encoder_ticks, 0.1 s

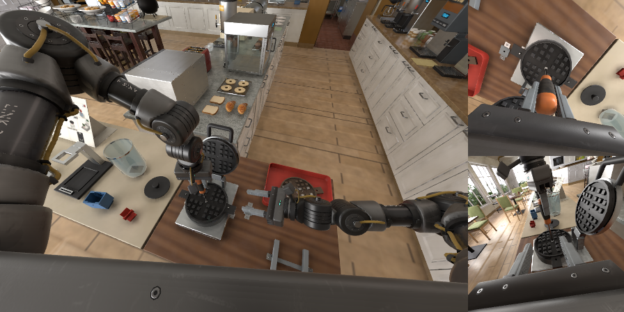R joints 52 49 -105 133 10 -15 -137, 344 -33 1098, 25 93 -28, 97 -25 0, 54. L joints 108 17 -122 128 -58 -3 -161, 398 146 1094, 1 -1 -100, -5 100 -2, 29. Torso joints 921. Base. Camera 126 4 1610, 62 4 -78, 6 -100 0
2635,2607,857,3563,2157,1878,495,54,3271,2243,656,3508,1388,2009,212,29,921,0,0,2048

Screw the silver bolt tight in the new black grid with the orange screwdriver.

2635,2606,857,3563,2158,1878,494,54,3275,2243,669,3514,1375,2015,421,0,921,0,0,2048
